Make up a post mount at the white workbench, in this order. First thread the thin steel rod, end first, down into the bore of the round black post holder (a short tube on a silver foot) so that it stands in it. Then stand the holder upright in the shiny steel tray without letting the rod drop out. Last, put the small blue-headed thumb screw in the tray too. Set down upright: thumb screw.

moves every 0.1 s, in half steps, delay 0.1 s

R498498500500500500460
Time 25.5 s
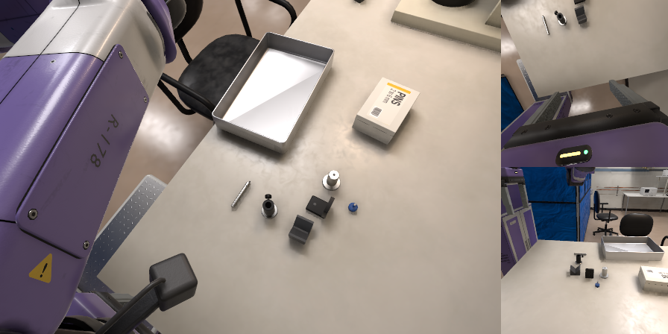C564 R467591238500600500584500446110e461539322

R499506514496500502460
R503520538492500505460
R506536560488500507460
R505546574485500509461
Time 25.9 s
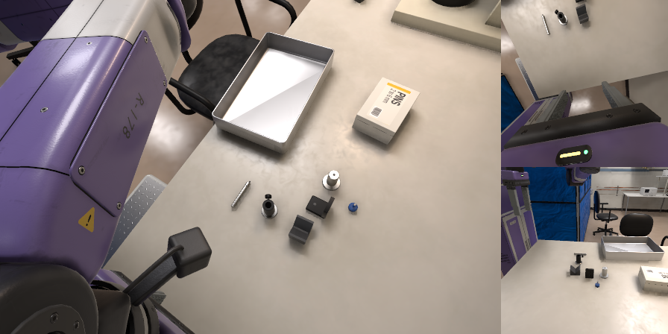C564 R468596245497600495584500446060e465544333

R506550582483500511500
R508552584483500513500
R508552584485500513500
R508552584485500511500
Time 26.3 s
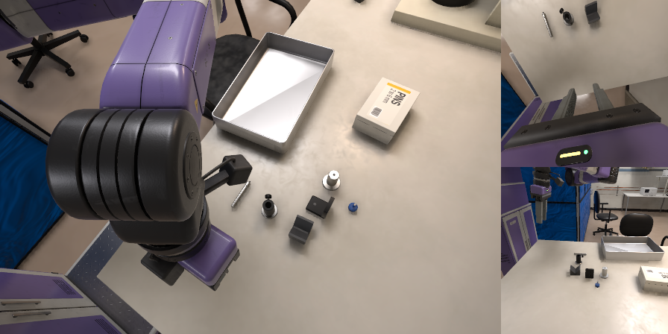C564 R470607261490598483584500446040e467553352

R508552584483500511500
R508552584483500511500
R508552584485500511500e459578599
R508552582485500511500
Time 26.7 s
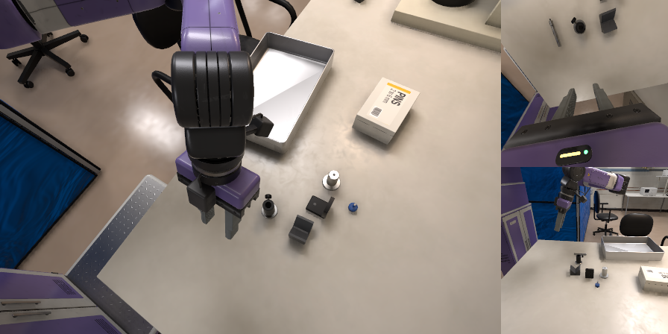C564 R472619280482594471584499446040e462569377

R507554580483502511500
R507558578483502511500
R507564574485500511500
R507568568485500511500
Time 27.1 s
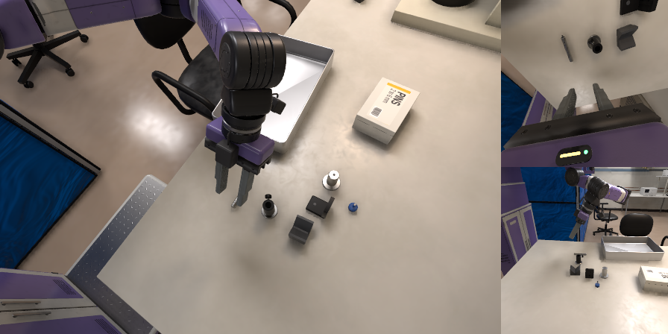C564 R475634299473586457584500446040e447589399

R506570560483500511500
R505574552485500511500
R503564538489500509500
R502546524492500507500
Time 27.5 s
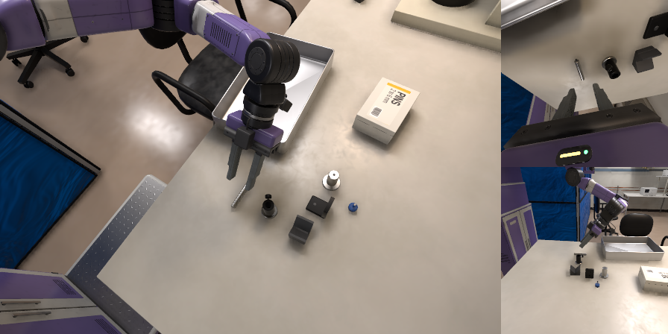C564 R476649310466578447584500446040e437602404

R501524514496500502500
R498508506
hold
hold
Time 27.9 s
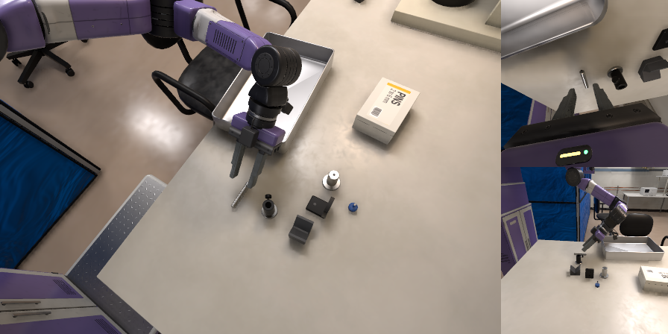C564 R476653312465577446584500446040e435604404

hold
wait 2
R500494498
hold
hold
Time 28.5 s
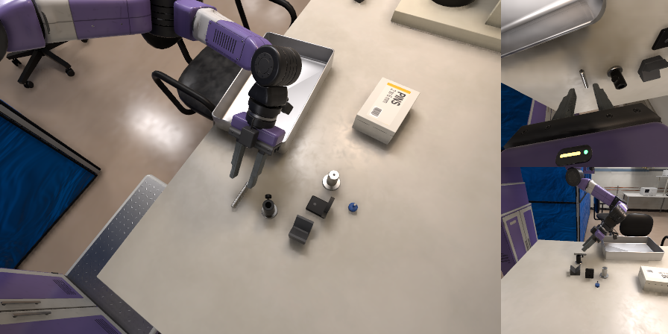C564 R476653312465577446584500446040e435604404

R498502500
R500524496
R502546494
R502546496
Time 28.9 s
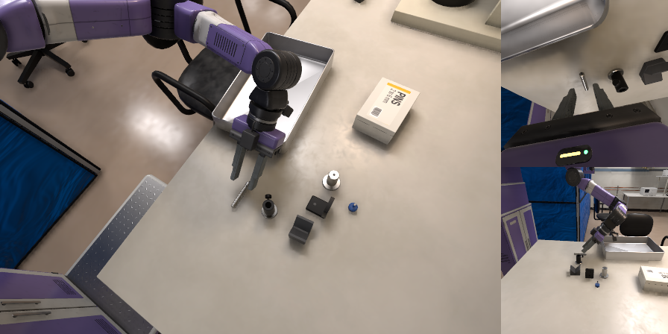C564 R476658311465577446584500446040e435606403

R500534498
R498516498
R500504500500500500500
hold
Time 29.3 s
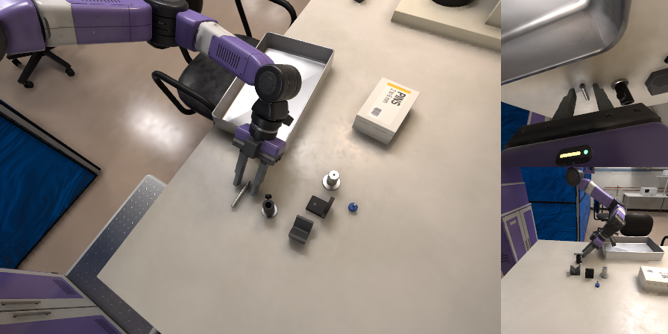C564 R476663311465577446584500446040e434608402

hold
R498496500500500500460
hold
hold
hold
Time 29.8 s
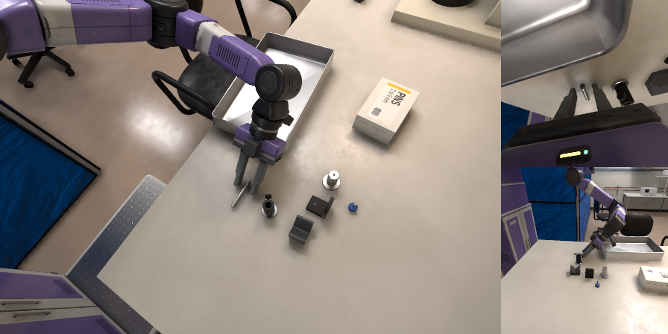C564 R476663311465576446584500446015e434608402

hold
hold
R500494500502500498500
R500476498506500496500
R502456498512500493500
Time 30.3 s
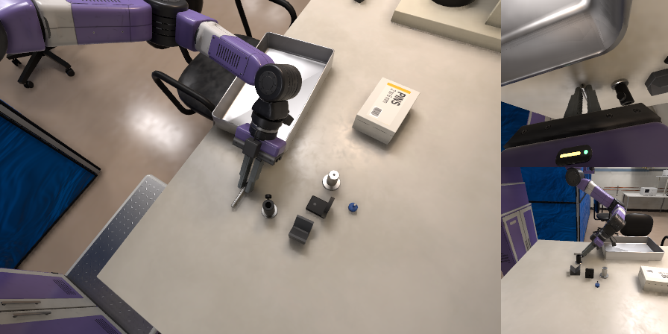C564 R476663311465577446584500446012e434608402

R504444498521500487500
R504440498527500482500e534442502
R504440496531500480500
R506442494531500482500
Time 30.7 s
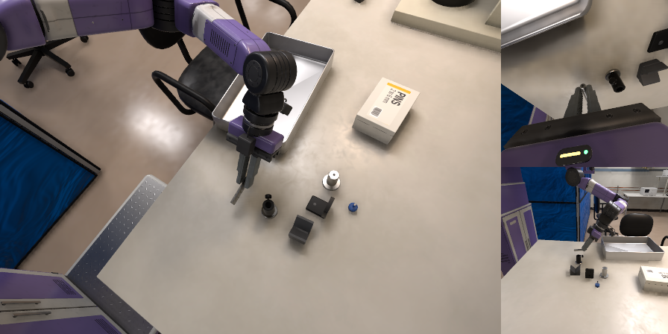C564 R477651311475589461584500446012e442594403

R507446491531500482500
R509450491531500480500
R513456489531500480500
R515462489531500480500
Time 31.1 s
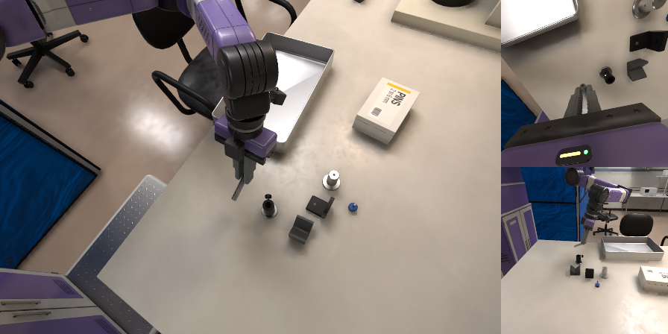C564 R480639309489598483584500446012e452577396

R519468487531502480500
R523474484531500480500
R527480484531500480500
R529484484531500480500
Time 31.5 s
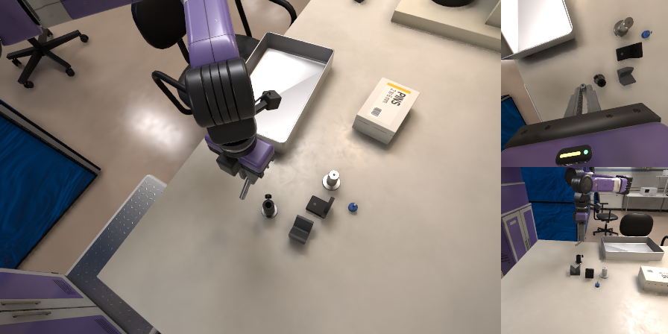C564 R484634306502600504584500446012e459568386

R527490482531500480500
R525496480531500480500e524444408
R521502483531500480500e518438407
R519504485529500482500e512452407
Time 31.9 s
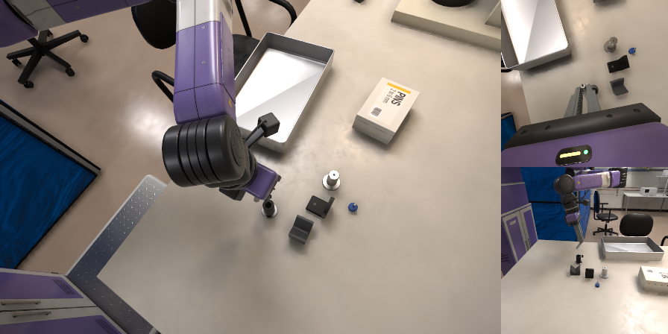C564 R491633302519593530584500446012e466554362

R513508487523500484500e507478425
R507506489515500489500
R502508496508502493500
R498506498
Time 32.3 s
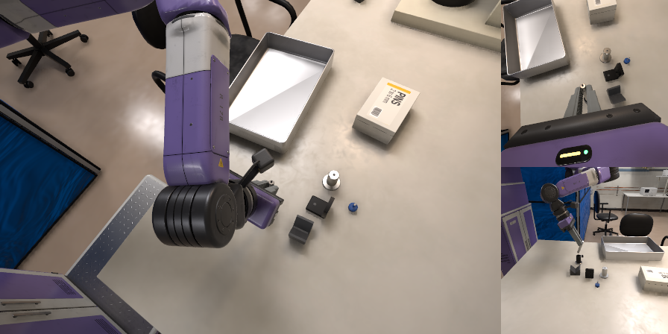C564 R494635299528585544584500446012e467551351

R498502500
R498498500500500500500
hold
hold
hold
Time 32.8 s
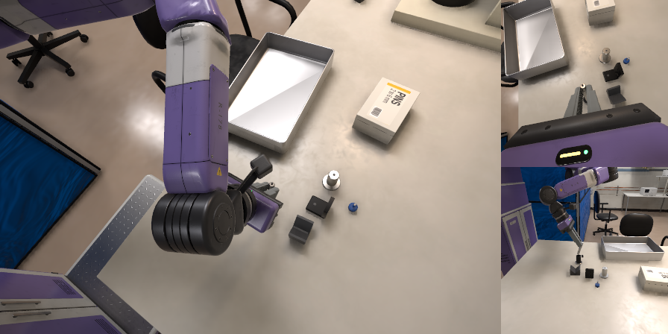C564 R493636299529585544584500446012e467552350

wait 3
R496504502
R494512500
R496512500
R498506500
R500504502502500498500
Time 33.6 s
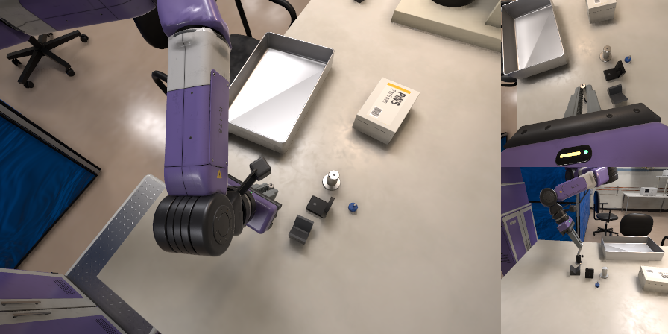C564 R493638300529585544584500445012e467553350

R500502502
R498502500504500498500e499494488
R496502498508498495500e500490468
R493502492517498489500e498486440
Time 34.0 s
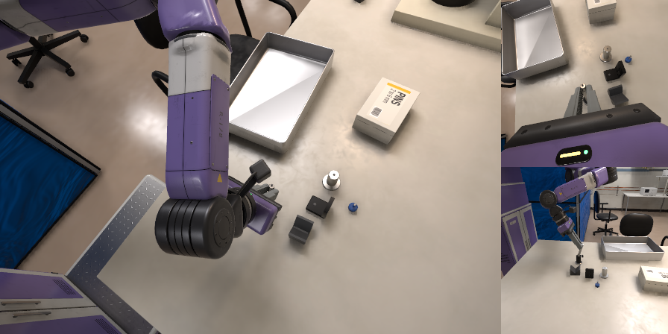C564 R493640300530583546584500446012e467553347

R491502489523500484500e495492424
R491500493517502489500e497506450
Re499502484
hold
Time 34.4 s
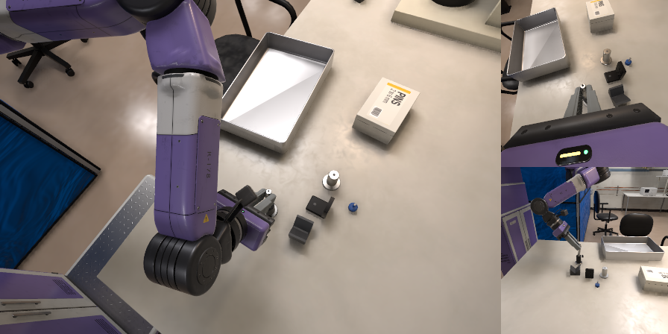C564 R492640298537574556584500446012e466552336

hold
hold
hold
R496502496508500495500e496498468
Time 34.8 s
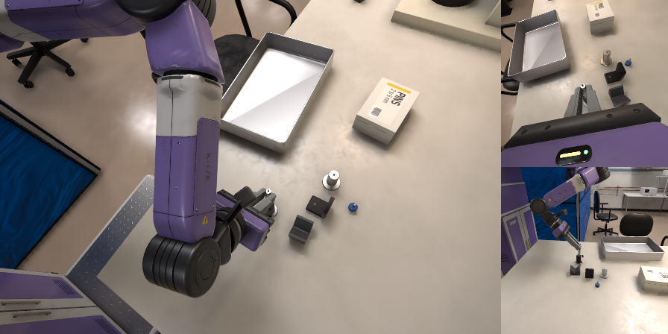C564 R492640298537574556584500446012e466552336

R493510492517500489500e490494437
R493520492517500489500e490512437
R496528496511500491500e493528458
R496530498e496528476
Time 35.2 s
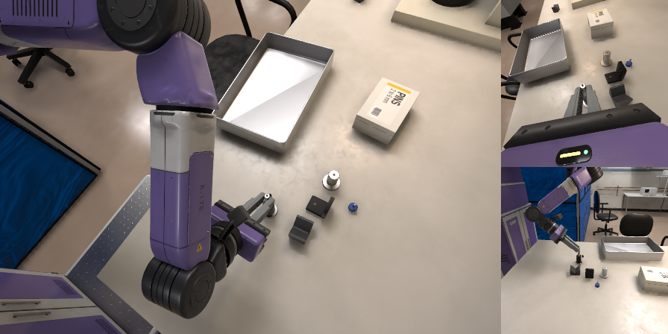C564 R491644297541566563584500446012e465553326

R496526498
R498514500500500500500
hold
hold
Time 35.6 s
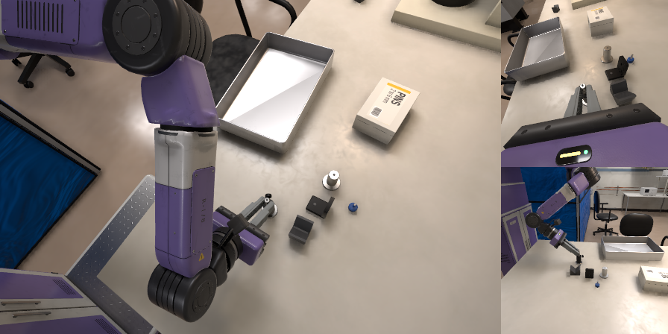C564 R491649297542564565584500446012e464557323

R498498502500500500532
hold
hold
hold
R498498500
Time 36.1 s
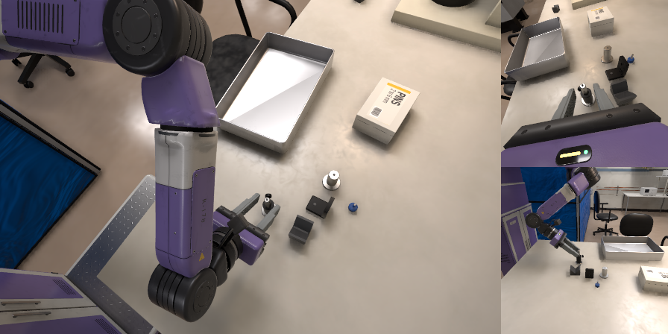C564 R491649297542564565584500446044e464557323

hold
R498498500498500500500
R500498500490498505500
R500500500483496511500
R498502502475494516500
